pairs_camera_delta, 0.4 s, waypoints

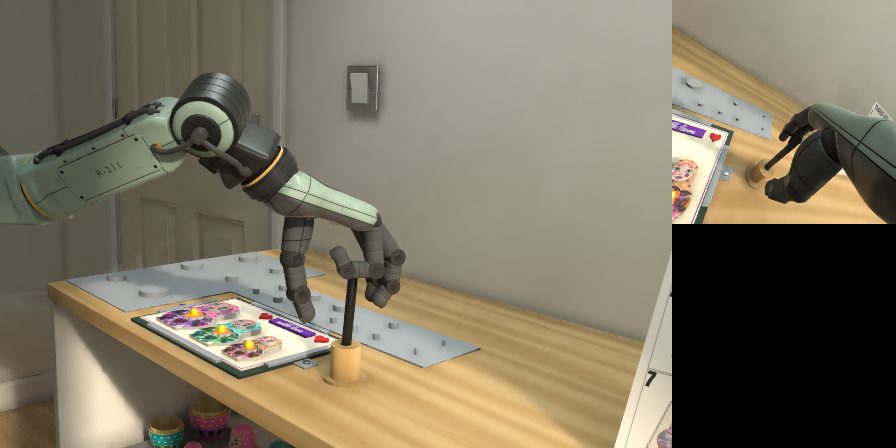R 6 87 864, 12 97 20, 92 -18 34, 69, tips 19 12 149, 31 100 150, 8 100 149, -13 48 80. Camera 1140, 3 -98 -18

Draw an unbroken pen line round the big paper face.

position x=+2 y=-79 z=-14 rotation rx=+0.0 ry=-0.1 rz=+0.1 grip=+1 thumb thumb_x=+0 thumb_y=+0 thumb_z=+0 index index_x=+0 index_y=+0 index_z=+0 middle middle_x=+0 middle_y=+0 middle_z=+0 ring ring_x=+0 ring_y=+0 ring_z=+0
